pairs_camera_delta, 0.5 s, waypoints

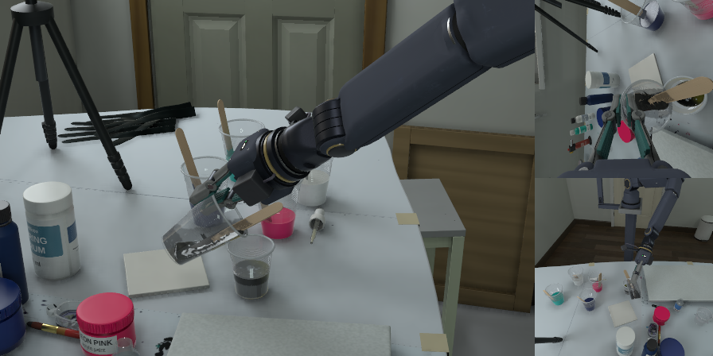R -75 25 1057, -66 35 66, 66 68 31, 7. Camera 629, -1 -90 -44

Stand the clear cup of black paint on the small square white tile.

position x=-17 y=-2 z=+0 rotation rx=+3.6 ry=+2.2 rz=-18.3 grip=-7
